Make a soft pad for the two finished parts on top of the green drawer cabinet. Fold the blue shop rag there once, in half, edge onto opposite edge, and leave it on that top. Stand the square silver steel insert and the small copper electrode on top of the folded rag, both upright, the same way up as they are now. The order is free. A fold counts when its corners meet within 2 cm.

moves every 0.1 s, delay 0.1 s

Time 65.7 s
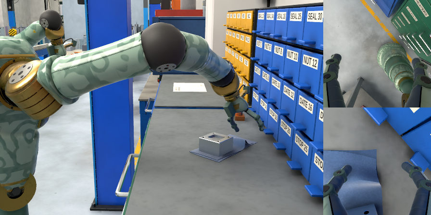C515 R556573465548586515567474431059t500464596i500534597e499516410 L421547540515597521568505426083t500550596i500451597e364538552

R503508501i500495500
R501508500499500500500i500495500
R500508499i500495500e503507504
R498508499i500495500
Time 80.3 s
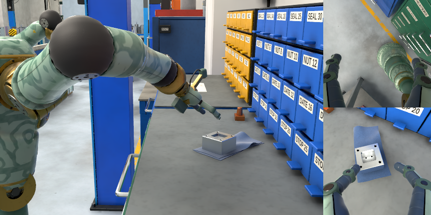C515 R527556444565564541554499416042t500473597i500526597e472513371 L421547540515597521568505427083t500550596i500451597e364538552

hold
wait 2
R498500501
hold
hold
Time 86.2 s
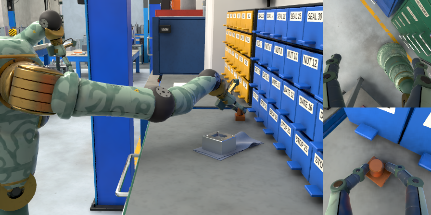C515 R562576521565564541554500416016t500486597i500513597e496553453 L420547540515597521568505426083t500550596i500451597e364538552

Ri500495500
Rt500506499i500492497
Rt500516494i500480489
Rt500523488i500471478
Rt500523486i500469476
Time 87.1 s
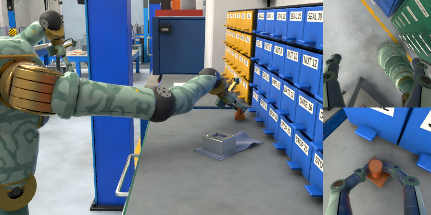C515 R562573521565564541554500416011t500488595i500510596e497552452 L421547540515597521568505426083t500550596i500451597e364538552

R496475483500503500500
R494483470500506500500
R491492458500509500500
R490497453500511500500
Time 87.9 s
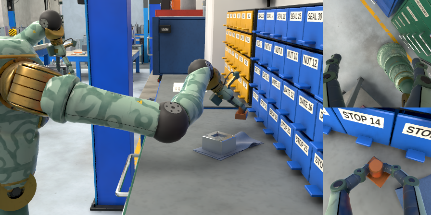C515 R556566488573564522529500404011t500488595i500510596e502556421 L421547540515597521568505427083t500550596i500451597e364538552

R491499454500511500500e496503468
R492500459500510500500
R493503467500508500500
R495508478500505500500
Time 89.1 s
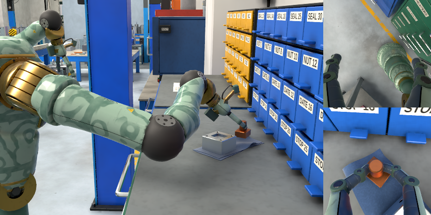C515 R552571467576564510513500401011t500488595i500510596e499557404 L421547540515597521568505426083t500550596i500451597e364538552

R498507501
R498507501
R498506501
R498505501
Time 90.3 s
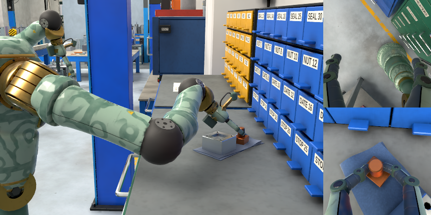C515 R551575468576564510513500401014t500486596i500511597e498559404 L420547540515597521568505427083t500550596i500451597e364538552

Rt500491500i500511500
Rt500489500i500512500
Rt500493500i500508500
Rt500498500
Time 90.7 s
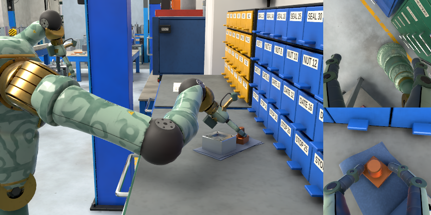C515 R551575467576564510513500401034t500476596i500521597e498559404 L421547540515597521568505426083t500550596i500451597e364538552

hold
hold
R498494499
R497486499
R495478499
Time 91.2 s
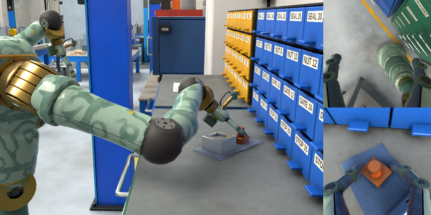C515 R551573467576564510513500401034t500477596i500522597e499558404 L421547540515597521568505426083t500550596i500451597e364538552

R492471498500499500500
R487467496500496502500
R481466494499493504500
R477468492498491506500
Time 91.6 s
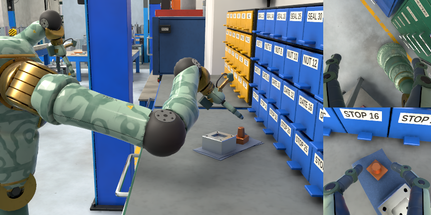C515 R545559466573567514519500402034t500477596i500522597e500553403 L421547540515597521568505427083t500550596i500451597e364538552

R475471491498489507500
R477477492499489507500
R482483494499492505500
R489488496499495503500
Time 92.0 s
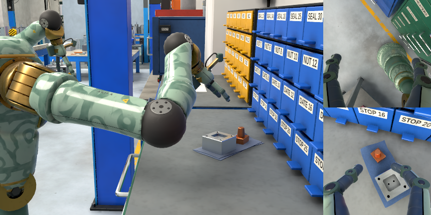C515 R536549463564573522533500406034t500477596i500522597e499548399 L421547540515597521568505427083t500550596i500451597e364538552

R495494498
R498499499
hold
hold
hold
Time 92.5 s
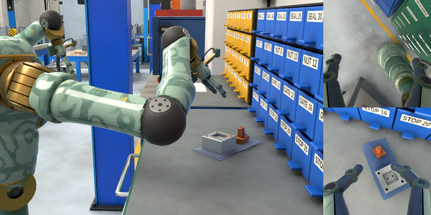C515 R535548463563574523535500406034t500477596i500522597e499547399 L421547540515597521568505426083t500550596i500451597e364538552

hold
R499499500
hold
hold
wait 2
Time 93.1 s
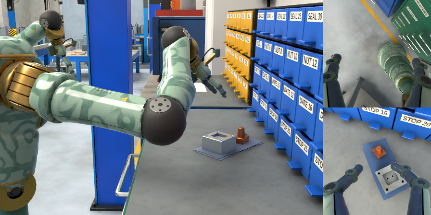C515 R535548463563574523535500406034t500477596i500522597e499547399 L421547540515597521568505427083t500550596i500451597e364538552

hold
hold
hold
hold
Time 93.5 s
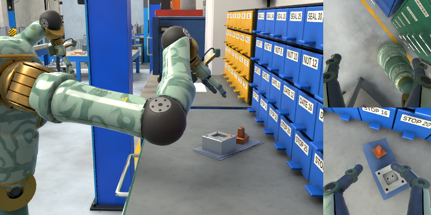C515 R535548463563574523535500406034t500477596i500522597e499547399 L421547540515597521568505427083t500550596i500451597e364538552

done
